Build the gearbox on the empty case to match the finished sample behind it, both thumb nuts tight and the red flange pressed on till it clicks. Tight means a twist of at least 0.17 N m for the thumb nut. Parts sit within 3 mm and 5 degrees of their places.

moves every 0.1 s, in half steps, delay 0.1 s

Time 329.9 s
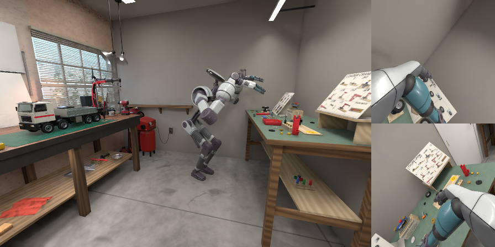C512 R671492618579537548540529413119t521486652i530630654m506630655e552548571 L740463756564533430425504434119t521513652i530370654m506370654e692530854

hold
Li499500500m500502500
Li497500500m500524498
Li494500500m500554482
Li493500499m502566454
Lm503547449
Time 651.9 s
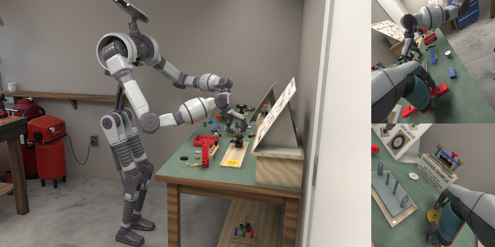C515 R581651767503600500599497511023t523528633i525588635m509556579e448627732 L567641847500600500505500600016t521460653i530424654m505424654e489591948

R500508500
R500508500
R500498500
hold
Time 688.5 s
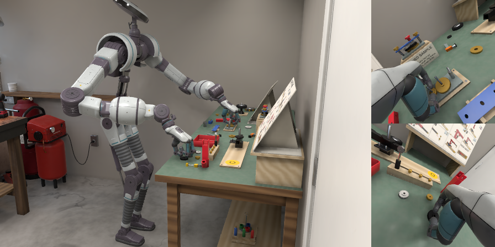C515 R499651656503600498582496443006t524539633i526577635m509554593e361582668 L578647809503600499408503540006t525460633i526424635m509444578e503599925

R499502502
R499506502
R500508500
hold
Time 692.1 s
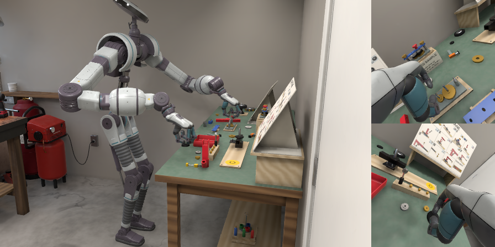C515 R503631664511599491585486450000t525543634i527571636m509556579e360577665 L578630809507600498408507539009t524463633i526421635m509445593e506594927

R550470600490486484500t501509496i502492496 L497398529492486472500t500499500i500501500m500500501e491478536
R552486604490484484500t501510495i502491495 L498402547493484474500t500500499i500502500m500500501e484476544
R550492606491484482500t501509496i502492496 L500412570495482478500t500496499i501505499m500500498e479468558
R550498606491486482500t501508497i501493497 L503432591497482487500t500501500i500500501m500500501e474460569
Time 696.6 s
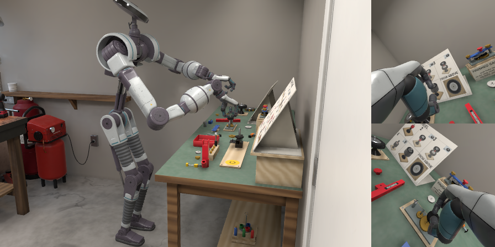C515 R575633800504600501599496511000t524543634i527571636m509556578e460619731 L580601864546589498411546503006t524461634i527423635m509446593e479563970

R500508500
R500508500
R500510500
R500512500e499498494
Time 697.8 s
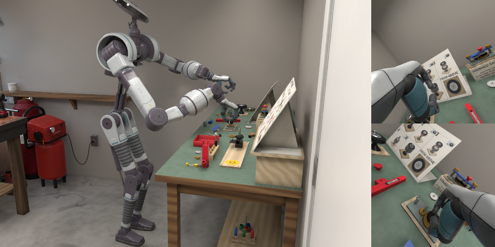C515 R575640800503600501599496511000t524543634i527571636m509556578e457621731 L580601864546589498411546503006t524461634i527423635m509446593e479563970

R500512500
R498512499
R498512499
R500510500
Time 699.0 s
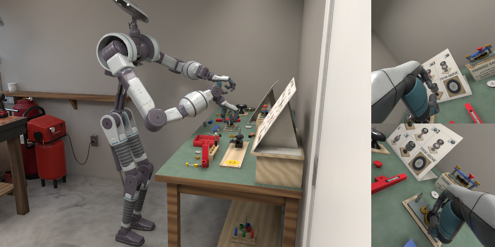C515 R575643800504600501599496511000t525543634i528571636m509556578e456621731 L580601864545589498411546503006t524461634i527423635m509446593e479563970

hold
R500502500499500502500t501506497i501494497
Rt500502499i500499499
Rt500499500i500501500
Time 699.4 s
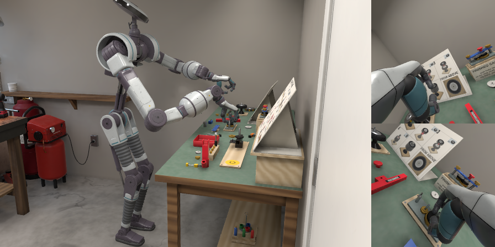C515 R575643800504600501599496511000t524543634i527571636m509556578e457621731 L580601864546589498411546503006t524461634i527423635m509446593e479563970

hold
Rt500498500i500501500
Rt500498500i500502500
Rt500495500i500505500
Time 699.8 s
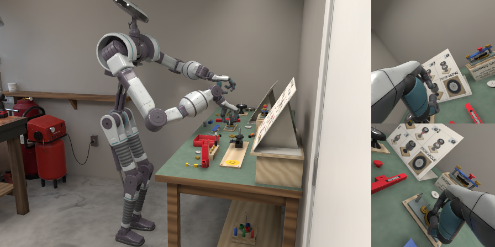C515 R575643800503600501599497511002t524542633i527572635m509556578e457621731 L580601864546589498411546503006t524461634i527423635m509446593e479563970

Rt500495500
Rt500495501i500504501
Ri500503501
hold
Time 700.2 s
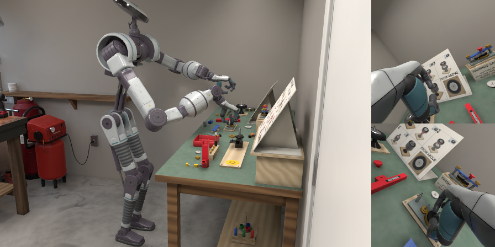C515 R575643800503600501599497511009t524537634i527577635m509556578e457621731 L580601864546589498411546503006t524461634i527423635m509446593e479563970

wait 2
Rt500501500i499500500m500499514
R500494500t500504499i499497499
R500474500t500507498i500495498m500499507
R503450500t501509497i501493497m500500496
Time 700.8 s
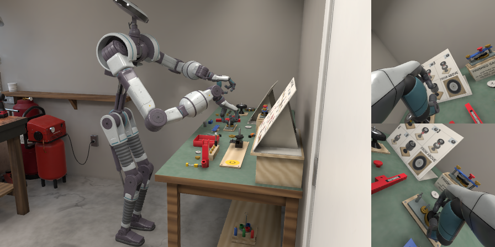C515 R574643800503600501599497511008t524538633i527577635m509554590e457621731 L580601864546589498411546503006t524461634i527423635m509446593e479563970

R503434500t500500501i500502501m500500502 L500500500
R503432497500500500500t499496502m500500503
R510434485499500494500m500500505
R522446467501502486500t500498500
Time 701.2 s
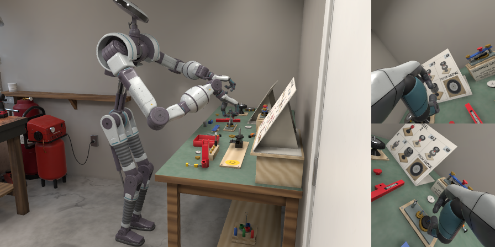C515 R575631799504600501599496511003t524542633i527576635m509554591e461618731 L580601864546589498411546503006t524461634i527423635m509446593e479563970

R539472436502502476500
R552492411502502466500
R557504399502502460500e449506443
R557504399500504459500
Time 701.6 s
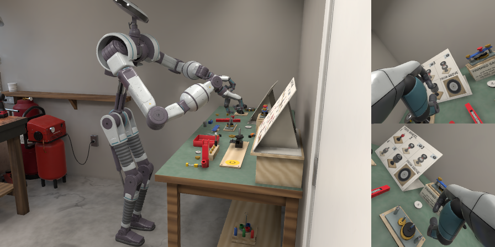C515 R583623788519598501598481510006t524540633i527577636m509554593e458617724 L580601865545589498411546503006t524461634i527423635m509446593e479563970

R559504403499504458500
R558506408496502461500
R560506405496502471500
R564502403496504483500
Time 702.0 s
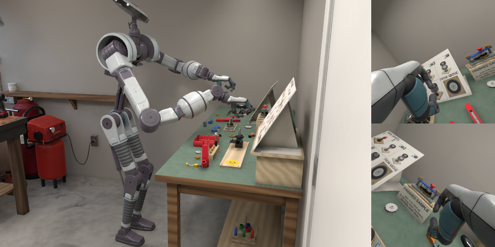C515 R596624768545589500589455508006t524540633i527577636m509554593e449618716 L580601864545589498411546503006t524461634i527423635m509446593e479563970

R568502401495506496500
R570506399497506510500
R572510399498504524500
R571516401499504536500
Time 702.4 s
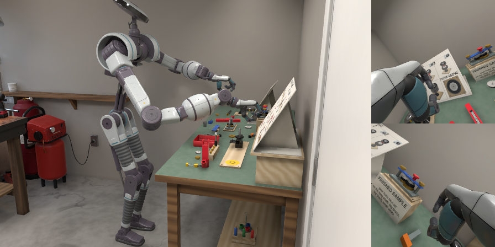C515 R610624748548588496588453507006t524540633i527577636m509554593e454612711 L580601864546589498411546503006t524461634i527423635m509446593e479563970

R568528408503504541500
R560544417505504541500
R547564433507504539500
R534574453505504535500
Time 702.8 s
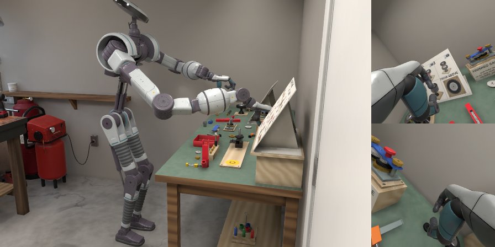C515 R623631730523597496597477504006t524540633i527577636m509554593e473594709 L580601864546589499411546503006t524461634i527423635m509446593e479563970

R520574475503504525500
R509558489501502514500
R501532498
hold
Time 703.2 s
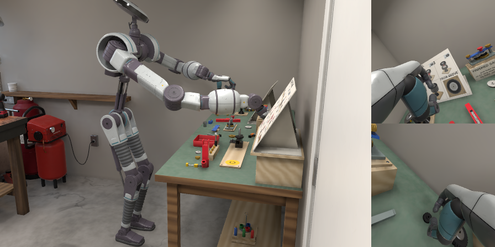C515 R627645723504600500600496502006t524540633i527577636m509554593e485585718 L580601864545589499411545503006t524461634i527423635m509446593e479563970

R499498502500500500500
hold
hold
R502502501
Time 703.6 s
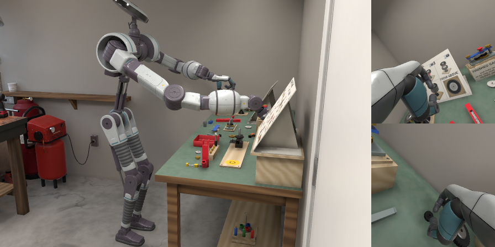C515 R627646723503600500600497502006t524540633i527577636m509554593e485585719 L580601864546589498411546503006t524461634i527423635m509446593e479563970

hold
R502502501
R503504505
R505508507
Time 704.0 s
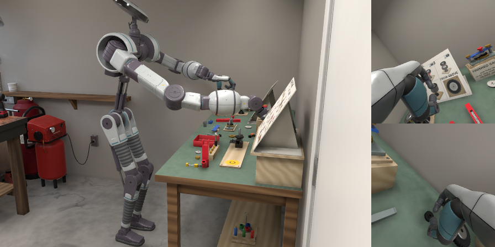C515 R627647723503600500600497502006t524540633i527577636m509554593e486585719 L580601864546589498411546503006t524461634i527423635m509446593e479563970

R506508508
R506508508
R503508505
R502510501
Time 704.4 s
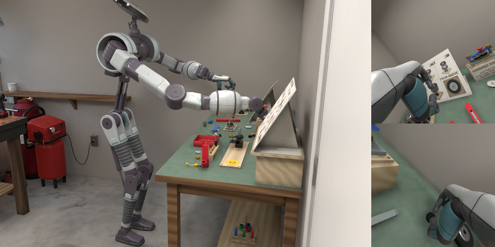C515 R628648725503600500600497502006t524540633i527577636m509554593e487585721 L580601864546589498411546503006t524461634i527423635m509446593e479563970

R501512498
R500512500
R500512500
R500512500
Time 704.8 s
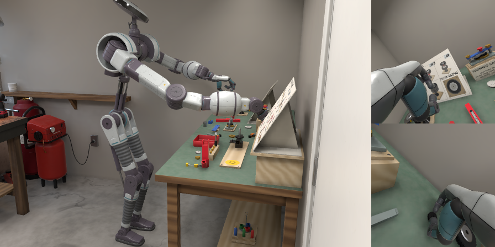C515 R628650725503600500600497502006t524540633i527577636m509554593e487585722 L580601864546589498411546503006t524461634i527423635m509446593e479563970

R500500500
hold
Ri499501500
Ri499501500
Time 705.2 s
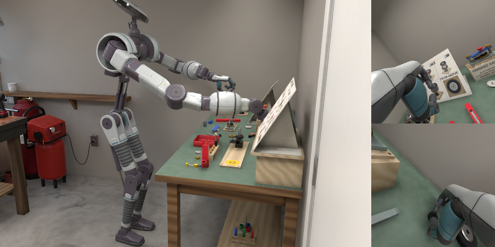C515 R628651725503600500600497502005t524540633i527577635m509554593e487585722 L580601864545589498411546503006t524461634i527423635m509446593e479563970

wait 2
Rt500501500i500499500
Rt500505500i501496500
hold
Rt500504500i501496500
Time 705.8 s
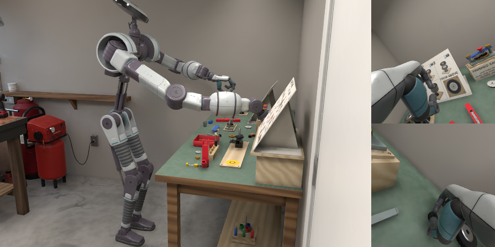C515 R628651725503600500600497502004t524541633i527576635m509554593e487585722 L580601864546589498411546503006t524461634i527423635m509446593e479563970

Rt500498500i500496500
Ri500496500
Rt500502499i500498499m500500499
Rt501507497i501496497m500500496
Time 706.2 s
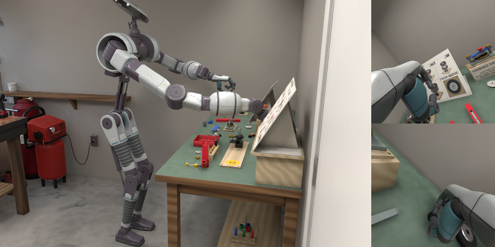C515 R628651725503600500600497502000t524542633i527571635m509554593e487585722 L580601864546589498411546503006t524461634i527423635m509446593e479563970

Rt501511495i501493495
Rm500500496
Rt501511495i502491495m500500496
Ri502491496m500500496
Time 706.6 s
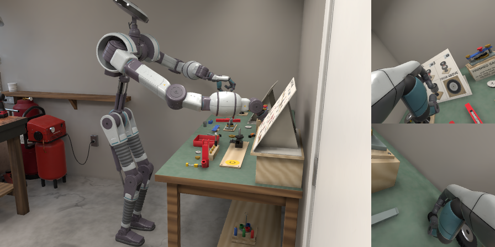C515 R628651725503600500600497502000t524543633i527571635m509554589e487585722 L580601864546589498411546503006t524461634i527423635m509446593e479563970

Rm500500496
Rm500500496
hold
R500498500m500500496
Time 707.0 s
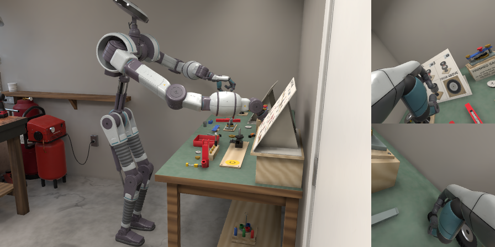C515 R628651725503600500600497502000t524543633i528572635m509554584e487585722 L580601864546589498411546503006t524461634i527423635m509446593e479563970

R497474503498500496500
R495446506498500490500
R487420515498500480500m500502498
R476412529496498471500
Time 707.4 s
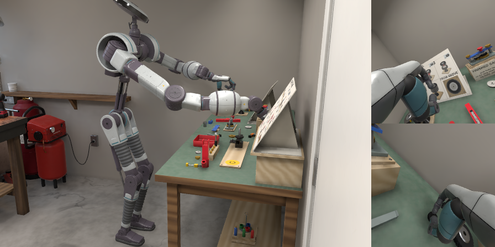C515 R628643726508600498600492502000t524543633i528572635m509554580e482588717 L580601864546589498411546503006t524461634i527423635m509446593e479563970

R460422552495496465500
R449436572495496462500
R442458587498496462500
R440474595499496463500
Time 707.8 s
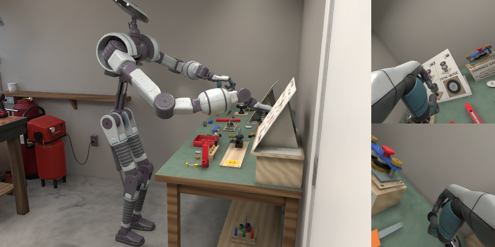C515 R622629735529596495596471504000t524543633i528572635m509556578e470598710 L580601864546589498411546503006t524461634i527423635m509446593e479563970

R436488600501496467500
R436496600501496470500
R439500600504496483500
R440504598504494495500e464542535
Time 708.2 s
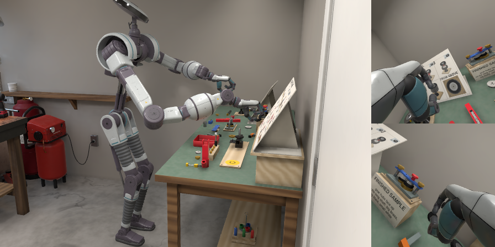C515 R610624754551586496586449506000t524543633i528572635m509556578e454615714 L580601864545589498411546503006t524461634i527423635m509446593e479563970

R444500596505496509500e488520527
R447502596505496522500
R449502597505496532500
R449500597502496538500
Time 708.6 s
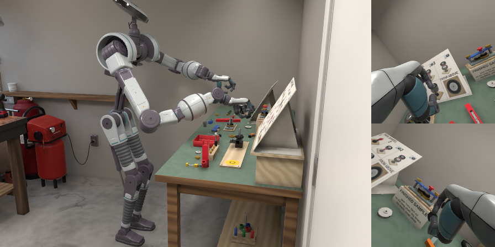C515 R598624774548588501588452507000t524543633i528572635m509556578e450621721 L580601864546589498411546503006t524461634i527423635m509446593e479563970

R447500599501496540500
R447498599498498540500e559476533
R449498597497498539500e568462522
R451500592495498537500e563466531
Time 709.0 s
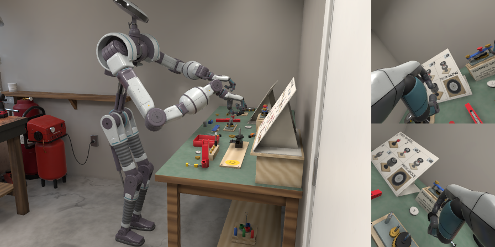C515 R586624793524597502597476509000t524543633i528572635m509556578e458619728 L580601864546589498411546503006t524461634i527423635m509446593e479563970

R463518568497498529500e538486536
R477538543498498519500
R492552516
R498548506
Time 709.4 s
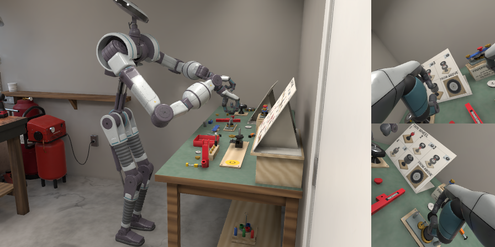C515 R577628808506600500599494510000t524543633i528572635m509556578e466615734 L580601865545589498411545503006t524461634i527423635m509446593e479563970

R500534500502500501500
hold
hold
hold
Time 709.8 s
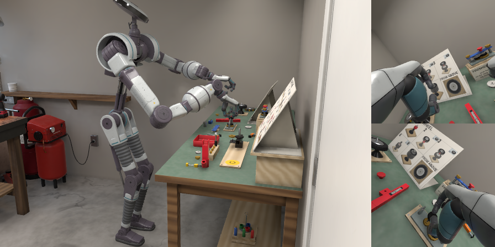C515 R577635808504600500599496510000t524543633i528572635m509556578e464617735 L580601864546589498411546503006t524461634i527423635m509446593e479563970

hold
hold
R500500497
R500502497
R501506498
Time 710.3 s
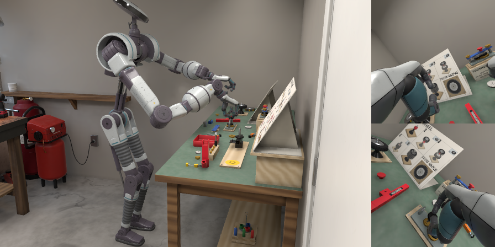C515 R577635808504600500599496510000t524543633i528572635m509556578e464617735 L580601864546589498411546503006t524461634i527423635m509446593e479563970

R500508500
R500508500
R500506500
R500508500
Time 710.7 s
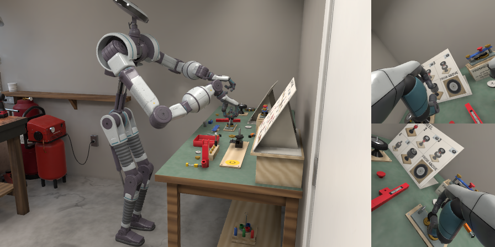C515 R577636808504600500599496510000t524543633i528572635m509556578e464618735 L580601864546589498411546503006t524461634i527423635m509446593e479563970

R500508500
R500508500
R500508500
R500510500
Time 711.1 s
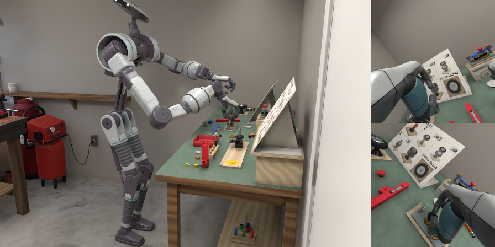C515 R577637808504600500599496510000t524543633i528572635m509556578e463618735 L580601864546589498411546503006t524461634i527423635m509446593e479563970

R500514500
R500514500
R500512500
R500512500
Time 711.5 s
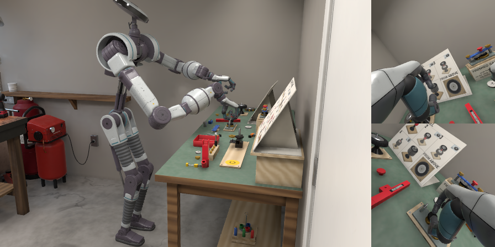C515 R577640808504600500599496510000t524543633i528572635m509556578e462619735 L580601864546589498411546503006t524461634i527423635m509446593e479563970

R500512500
R500512500
R500512500
R500512500
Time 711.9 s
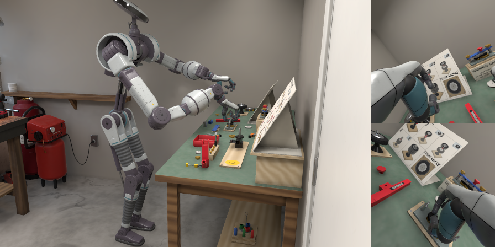C515 R577642808504600500599496510000t524543633i528572635m509556578e461619735 L580601864546589498411546503006t524461634i527423635m509446593e479563970

R500508500
hold
hold
hold
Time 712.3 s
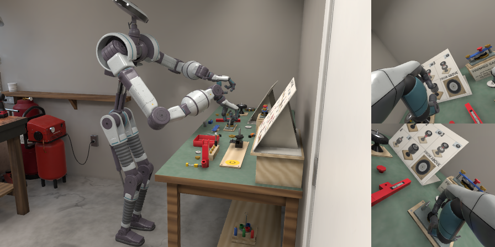C515 R577643808504600500599496510000t524543633i528572635m509556578e461620735 L580601864546589498411546503006t524461634i527423635m509446593e479563970

R500500500
hold
R502502501
hold
R500500500
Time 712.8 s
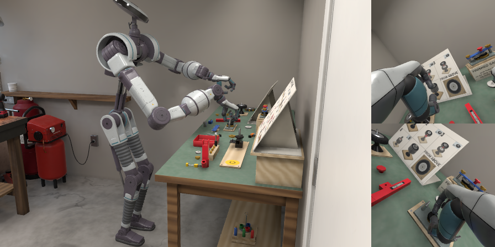C515 R577643808504600500599496510000t524543633i528572635m509556578e461620735 L580601864546589498411546503006t524461634i527423635m509446593e479563970

hold
hold
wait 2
Rt501505498i501495497
Rt500499500i500499500
